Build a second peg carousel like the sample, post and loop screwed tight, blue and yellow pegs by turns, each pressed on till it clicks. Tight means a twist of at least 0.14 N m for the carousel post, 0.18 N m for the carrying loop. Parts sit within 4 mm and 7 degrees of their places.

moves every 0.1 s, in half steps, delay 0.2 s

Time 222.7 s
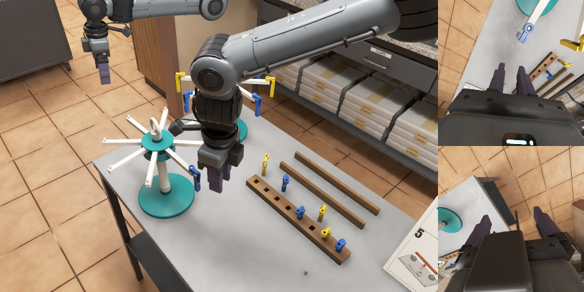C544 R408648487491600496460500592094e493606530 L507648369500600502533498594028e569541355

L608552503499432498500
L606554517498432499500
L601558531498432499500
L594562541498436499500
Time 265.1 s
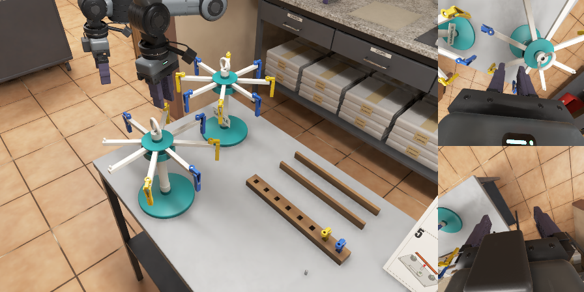C544 R408648487491600496460500592094e493607530 L473631423503600498451499413028e523532379

L619522450500464500500
L614522447500464500500
L611526444502464501500e607514443
L608530441502464501500
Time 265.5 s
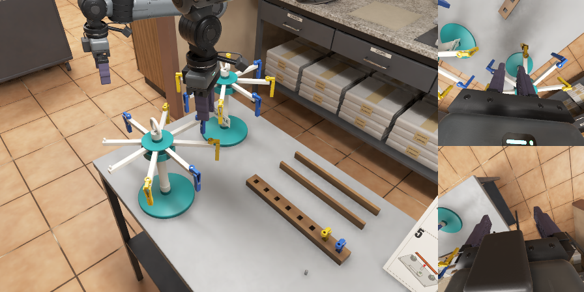C544 R408648487491600496460500592094e493606530 L499635413502600498476499403028e544535363

L606532438500464500500
L603534435499464502500
L600536432499464502500
L599538428500464500500
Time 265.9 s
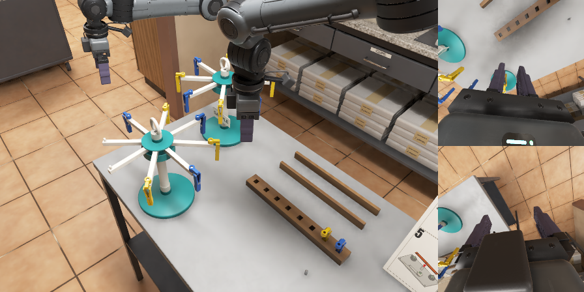C544 R408648487491600496460500592094e493606530 L523641400502600499503499400028e572539354

L593542426500466500500
L592546425499466502500
L588548422501466502500
L585552419501468502500
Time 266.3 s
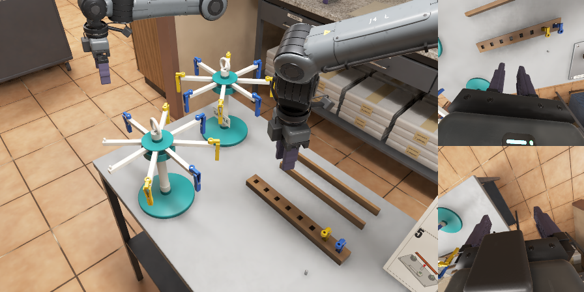C544 R408648487491600496460500592094e493606530 L542649387501600500527499404028e595541354

L577558419499470502500
L570564419499472502500
L559570428499474502500
L545572441500478500500
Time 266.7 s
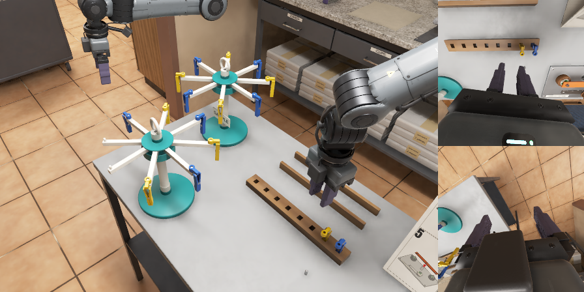C544 R408648487491600496460500592094e493606530 L563662367500600500552501415028e616541360

L525560466500486500500
L508542486499492502500
L501524496
L500514500
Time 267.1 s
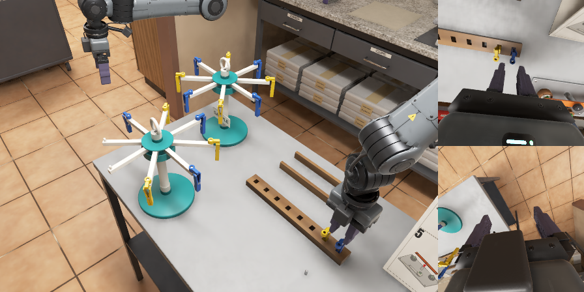C544 R408648487491600497460500592094e493606530 L571677356499600501563501423028e611543358

L500508500
hold
hold
Le505502504
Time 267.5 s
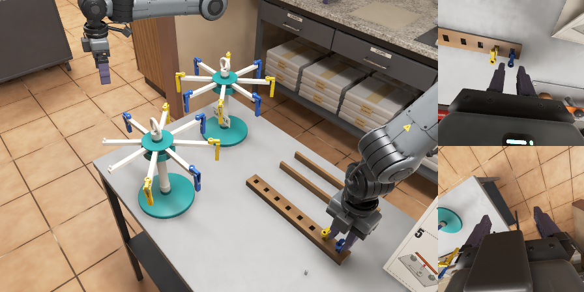C544 R408648487491600497460500592094e493606530 L571679356499600501564501423028e609544358

hold
hold
L498500499
hold
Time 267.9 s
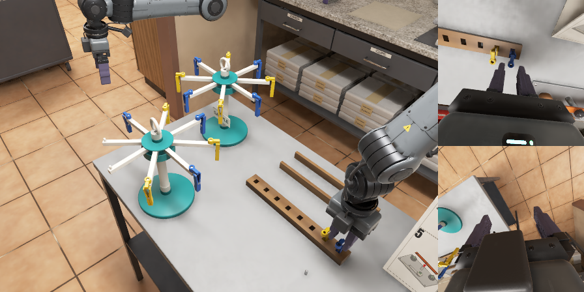C544 R408648487491600497460500592094e493607530 L571679356499600501564501423028e610545358

L500502500
L500508500
L498516501499500498500
L498522501
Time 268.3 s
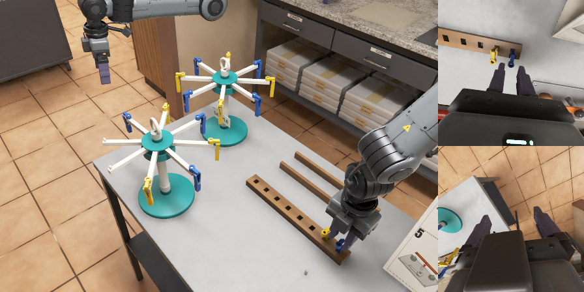C544 R408648487491600497460500592094e493607530 L571680356499600500564501423028e609545358

L498526499
L502522501
L500514500
hold
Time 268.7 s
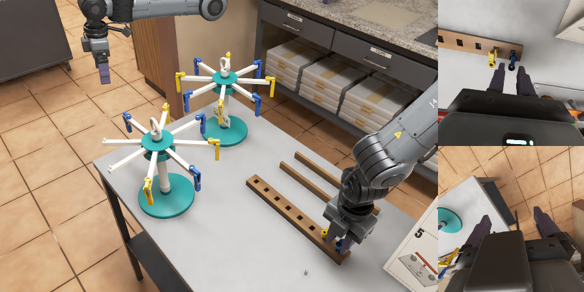C544 R408648487491600497460500592094e493607530 L571685356500600500564500423028e605548357

hold
L500500500500502500472
hold
L500500500500500500500
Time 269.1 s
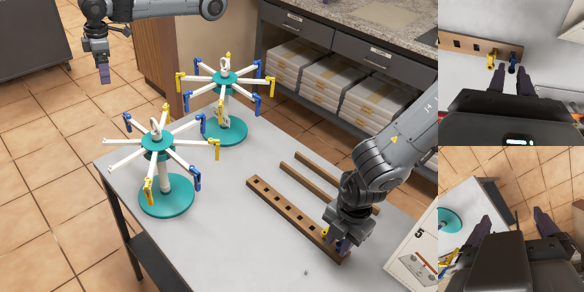C544 R408648487491600497460500592094e493607530 L571686356500600500564500423028e604548357

hold
hold
hold
hold
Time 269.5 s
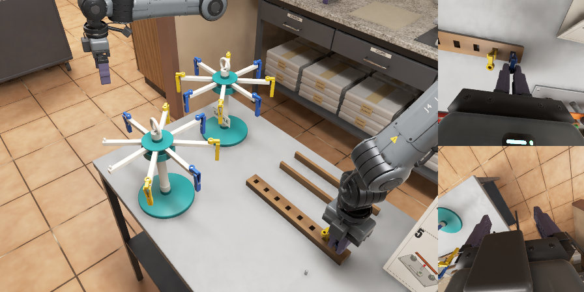C544 R408648487491600497460500592094e493607530 L571686356500600500564500423012e604549357

hold
L500492500
L500482500
L499462498
L494444494502504501500
L469440478500520500500
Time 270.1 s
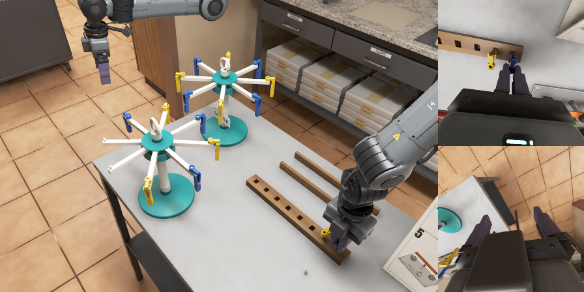C544 R408648487491600497460500592094e493607530 L571684356500600500564500423012e605548357

L440444463501538498500
L416452452501550498500
L406458451501554498500
L401464455501558498500
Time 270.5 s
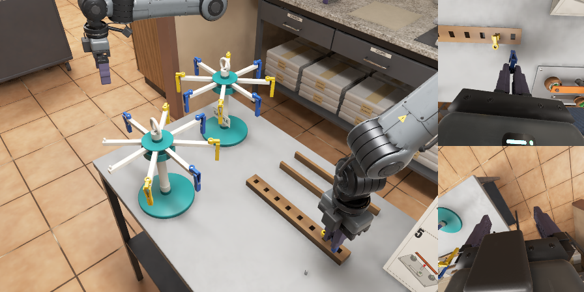C544 R408648487491600497460500592094e493607530 L559670349500600500542500409012e608544357

L397466461500560500500
L397466469500562500500
L397468475500564500500
L393470480500566500500
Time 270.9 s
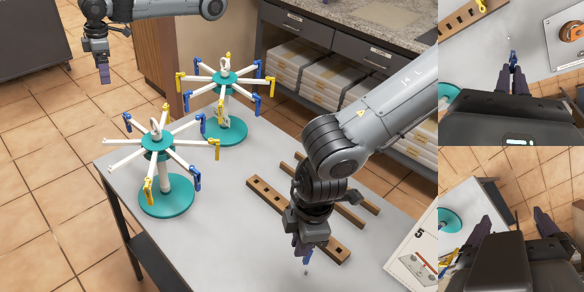C544 R408648487491600497460500592094e493607530 L538662340500600501498501400012e593546354

L395472489500566500500
L394472497500566500500
L394472504500568500500e400488514
L395472510500568500500e400486520
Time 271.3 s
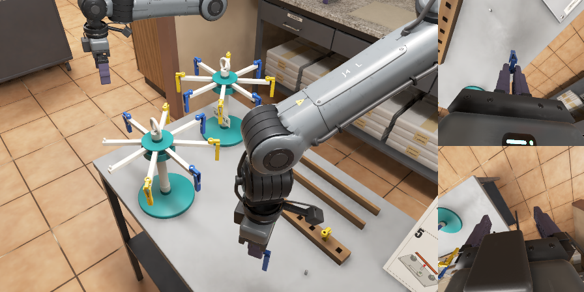C544 R408648487491600497460500592094e493607530 L514655337501600501450501414012e573546355

L395472516502568501500
L400476526502568501500
L400476534500570500500
L402478541500568500500
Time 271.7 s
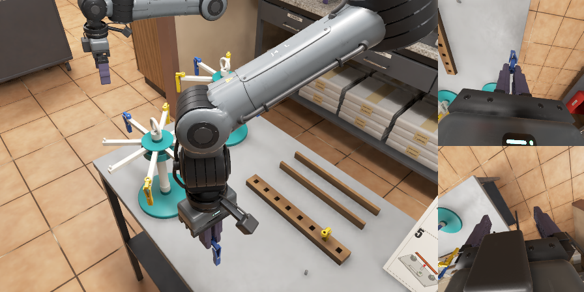C544 R408648487491600497460500592094e493606530 L491649341501600502413502450012e552544360

L404478548499566502500
L408480556501566502500
L410480563502566501500
L412482570502564501500
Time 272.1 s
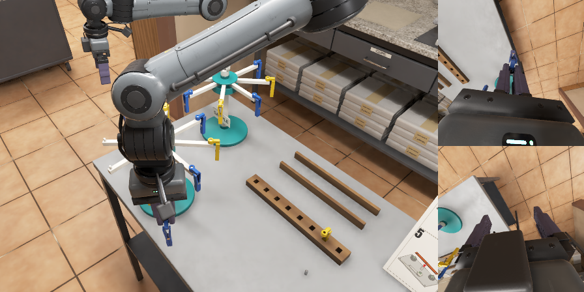C544 R408648487491600497460500592094e493606530 L470645351501600502400501500012e532542371

L416484577502562501500
L423488583499558502500
L426490586499556502500
L437494583502550501500
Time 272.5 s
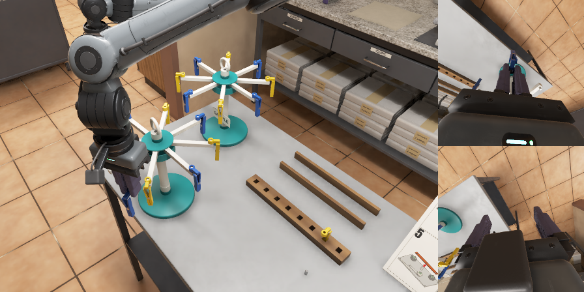C544 R408648487491600497460500592094e493606530 L451641367502600502411501546012e516542387

L447498578502540501500
L467506553502526501500
L483514528500514500500
L495514509499506502500
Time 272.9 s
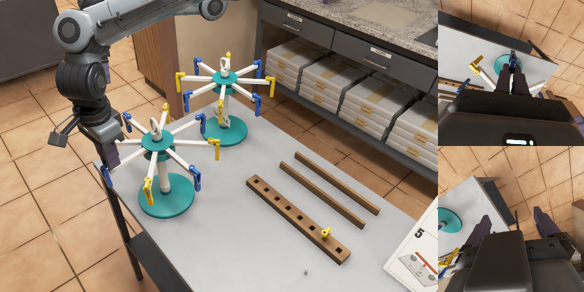C544 R408648487491600497460500592094e493606530 L440641383502600502429500571012e507545403

L499510502
L499506498
L500504500
hold
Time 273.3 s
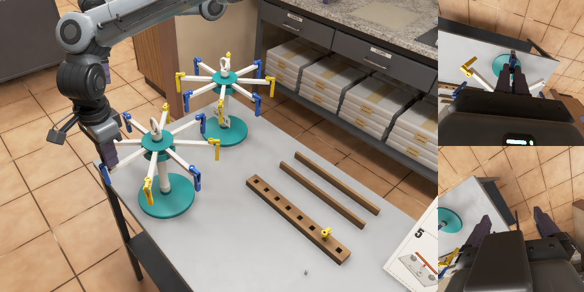C544 R408648487491600497460500592094e493606530 L439643384501600502431499573012e507546404

L501500498
L500500500501500498500
hold
hold
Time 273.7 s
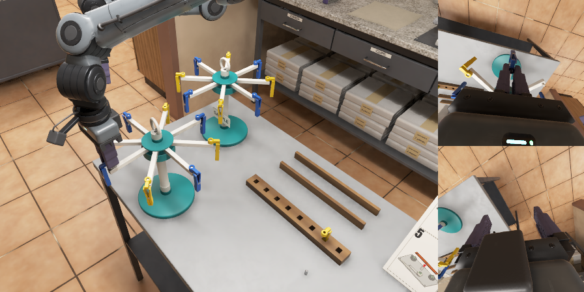C544 R408648487491600497460500592094e493606530 L439643384501600502431499572012e507546404

hold
L501502498
L501506498
L501508498502500501500
L501510498
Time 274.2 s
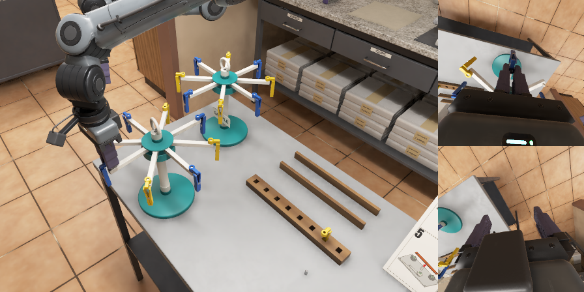C544 R408648487491600497460500592094e493606530 L439644384502600502431500573012e506548405

L501510498
L499510502
L499512502
L500514500
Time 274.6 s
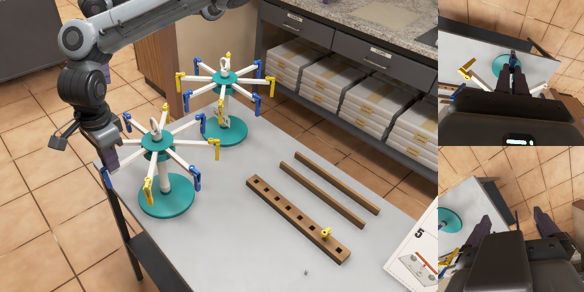C544 R408648487491600497460500592094e493606530 L439645384502600503431499572012e506549406

L502514501
L502516501
L502516501
L502512501
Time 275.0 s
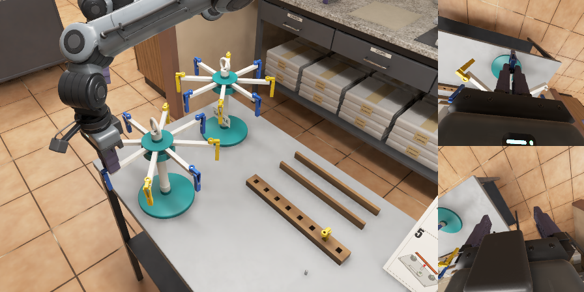C544 R408648487491600497460500592094e493606530 L439647384502600503431499572012e506551407

L501512502
hold
hold
L502506501
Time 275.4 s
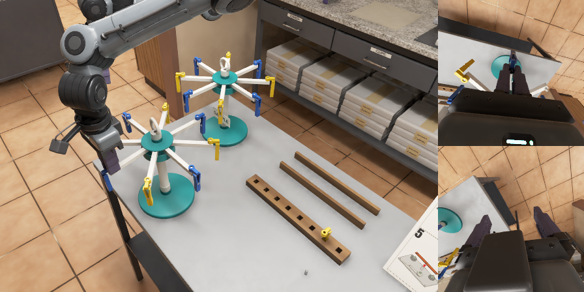C544 R408648487491600497460500592094e493606530 L439648384502600503431499572012e506552408

L502502501
L502500501
L500496500500500500516
hold
hold
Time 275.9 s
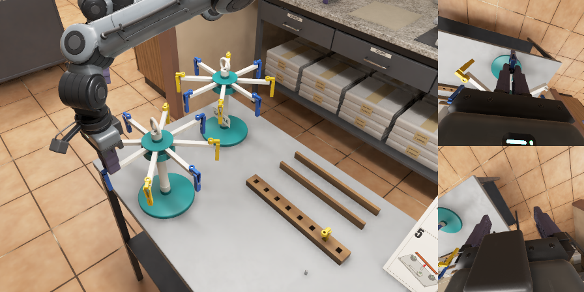C544 R408648487491600497460500592094e493606530 L439647384502600503431499572012e506551407

hold
hold
hold
hold
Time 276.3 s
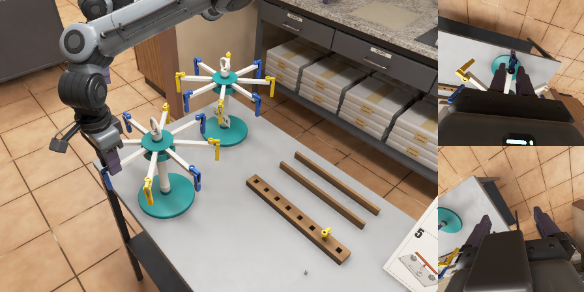C544 R408648487491600497460500592094e493606530 L439647384502600503431499572028e506551407

hold
L500492500
L500480500
L501460498
L506444500
L521432506498500499500
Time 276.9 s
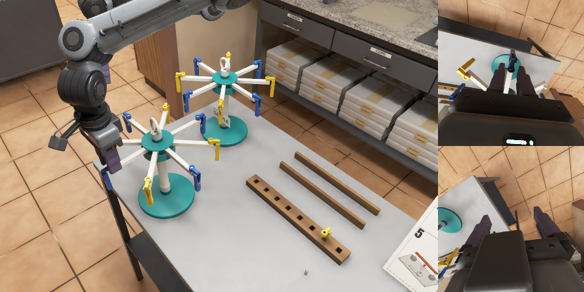C544 R408648487491600497460500592094e493606530 L439645384502600503431499573028e506549406

L537426517498500501500
L555436527498500501500
L574460539498500501500
L576484540
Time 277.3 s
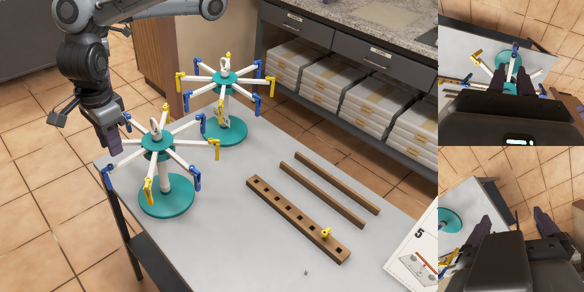C544 R408648487491600496460500592094e493606530 L445629387501600501431499572028e515530388

L554498529500500500500
L530502517500500500500
L518504510
L511504503
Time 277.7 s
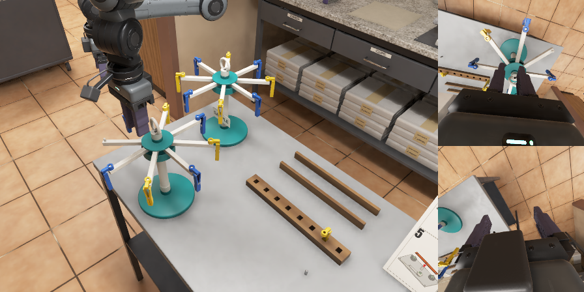C544 R408648487491600496460500592094e493606530 L458625394500600500431500573028e524527378

L505504504
L501502502
hold
hold
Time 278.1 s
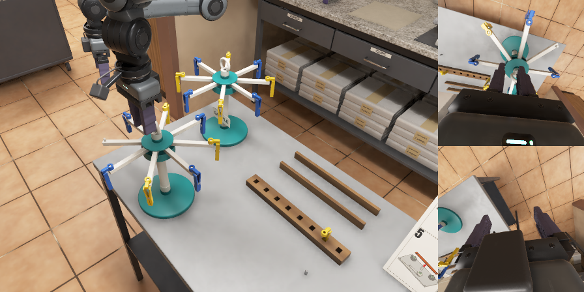C544 R408648487491600497460500592094e493606530 L460626395500600500431500573028e525527377

hold
B502496500
B509486500
B517473500
B522464500
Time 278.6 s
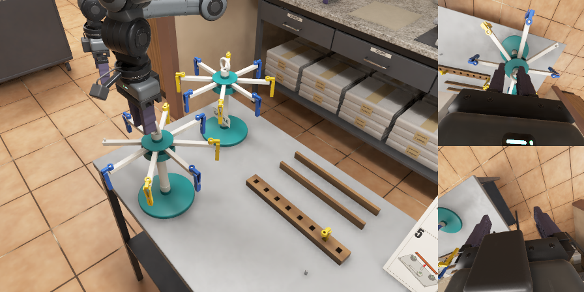C544 R408648487491600496460500592094e492606531 L459626396500600500431500573028e525527378

B521465500
L502500501 B516474500
R506502495498500499500 B507487500
hold
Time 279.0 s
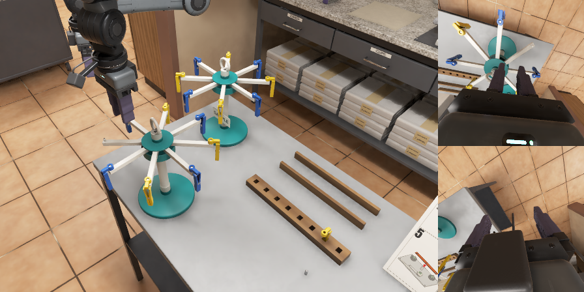C544 R393648498491600497461499592094e479606540 L445626406500600500431500573028e512527387

R505504497
hold
hold
hold
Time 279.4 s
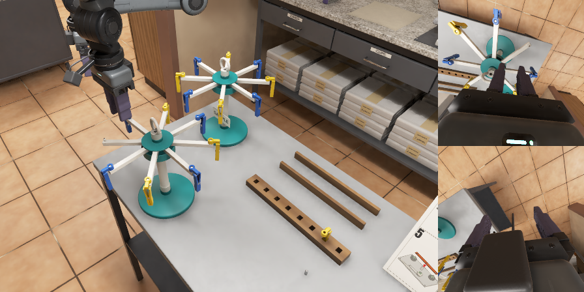C544 R392648499491600496460500592094e477607542 L444626407500600500431500573028e509527389

hold
L506500494
L513502485
L526504470
L540508458
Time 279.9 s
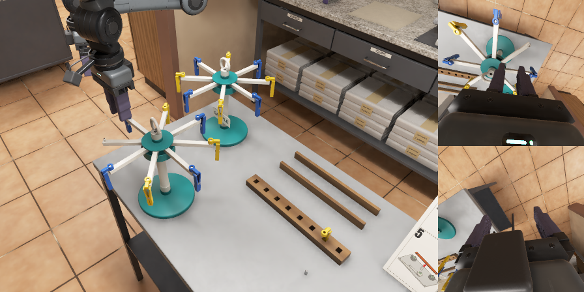C544 R392648499491600496461500592094e477607542 L444626406500600500431500573028e510527389

L563512444500502500500
L581514433
L593516428
L599520430500502500500e595502449
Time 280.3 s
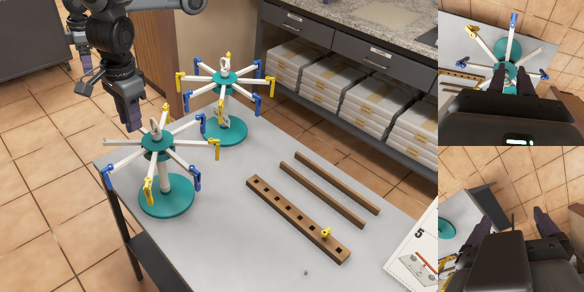C544 R392648499491600496461500592094e477607542 L456628396500600500432500573028e523527378

L606522434e599500457
L608524439e606516461
L610526446500502500500e612530467
L614528449e618530475
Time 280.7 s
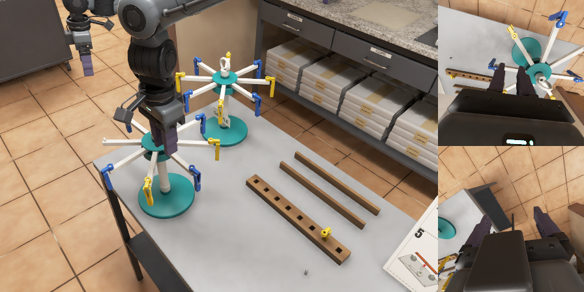C544 R392648499491600496461500592094e477607542 L478632381500600500433500574028e545529368

L614530453500502500500e617532485
L617534458e616530495
L617534464500502500500
L616538470
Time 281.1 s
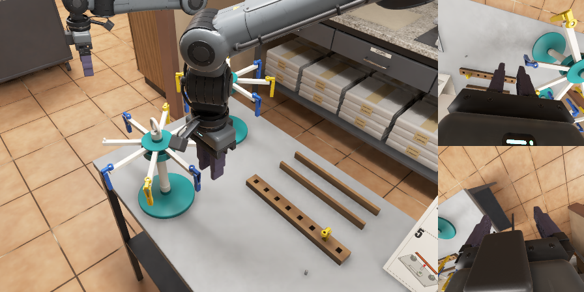C544 R392648499491600496461500592094e477606542 L503639370499600500434500575028e572536365

L616542476502502501500
L617546481
L617550487500502500500
L613556492
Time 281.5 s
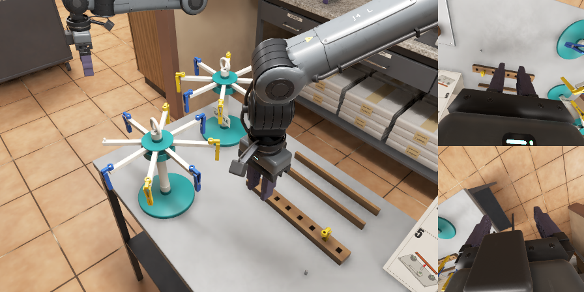C544 R392648499491600496461500592094e477606542 L529648364499600501435499576028e595540370

L607566499500502500500
L599574503e528490511
L580580505500502500500e494492494
L559580505e471502485
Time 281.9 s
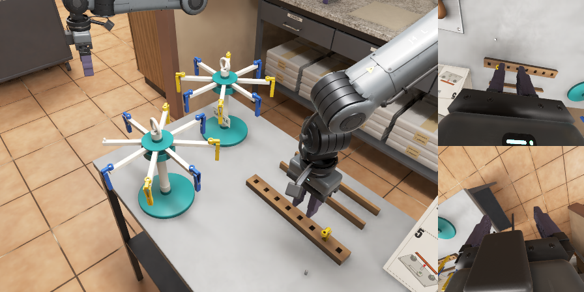C544 R392648499491600496461500592094e477606542 L551659363500600501436499577028e606540374

L530564505
L510542501
L500524500
L500512500
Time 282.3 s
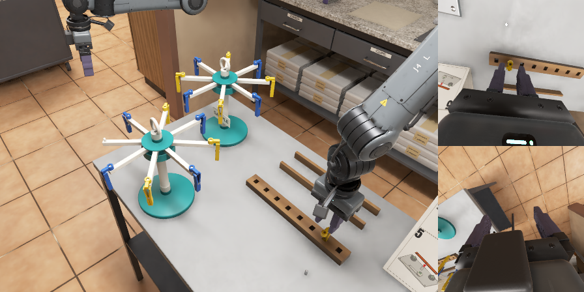C544 R392648499491600496461500592094e477606542 L564677364500600501436499577028e600542372

L500506500
L500504500
hold
hold
